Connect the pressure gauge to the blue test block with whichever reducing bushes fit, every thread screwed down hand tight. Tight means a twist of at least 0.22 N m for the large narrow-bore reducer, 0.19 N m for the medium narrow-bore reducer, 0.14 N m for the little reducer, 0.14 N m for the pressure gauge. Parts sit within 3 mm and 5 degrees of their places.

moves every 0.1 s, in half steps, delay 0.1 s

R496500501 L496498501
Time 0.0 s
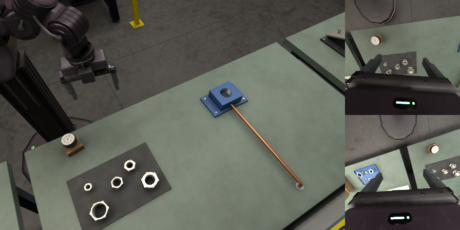C556 R358615325500600500595500531110e283549337 L444634358500600500595500531110e428554433

B498502496
B494506487
B488511475
R498496507 B482517463
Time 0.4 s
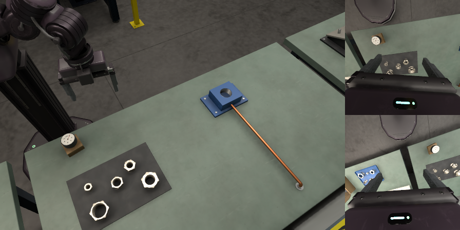C556 R357615326500600500596500528110e283549339 L444634356500600500596500528110e429554432

B477523453
B474528443
B471531436
B468533431
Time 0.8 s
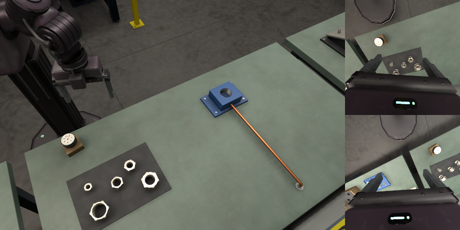C556 R350614336500600500599500513110e279549357 L441634352500600500599500513110e437554429

B467535427
B467536426
L499498503 B468535427
B469533431
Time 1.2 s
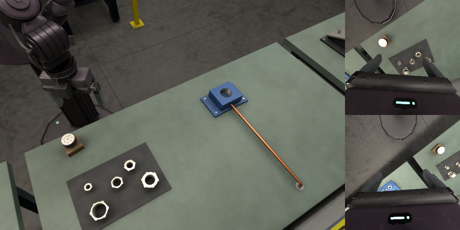C556 R344614350500600500600500490110e279549387 L436634346500600500600500490110e449554421

B471530436
B474527444
B478522453
B483517463
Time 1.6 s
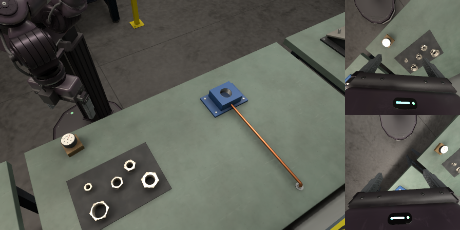C556 R341614363500600500596500472110e285549412 L430634341500600500596500472110e458554412

B489511475
B494506488
hold
hold
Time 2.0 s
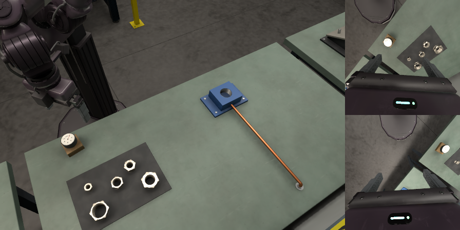C556 R340615367500600500594500466110e288549422 L428634340500600500594500465110e461554408

hold
hold
hold
hold
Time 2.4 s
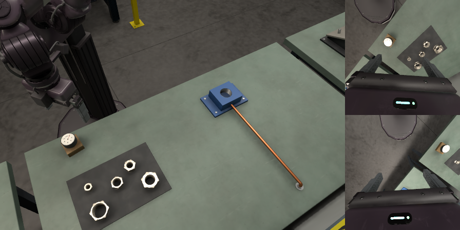C556 R340615367500600500594500466110e288549422 L428634340500600500594500465110e461554408

hold
hold
L513510495500490500462
L532522488500478500500
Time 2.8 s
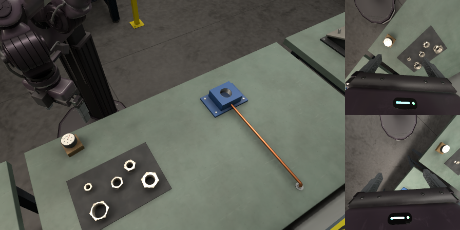C556 R340615367500600500594500466110e288549422 L428634340500600500594500466110e461554408

L551538476500474500500
L565550468499474498500
L572556465499476498500
L574556464499476498500
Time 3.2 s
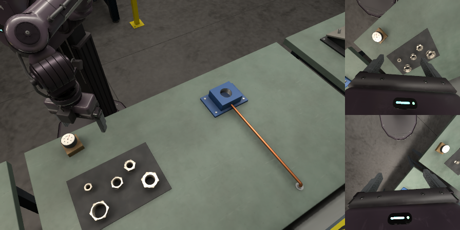C556 R340615367500600500594500466110e288549422 L441644333500600501599500485091e464558404

L575556462499474498500
L575556462497474499500e509528464
L576556464497474499500e507528463
L576556464497476499500
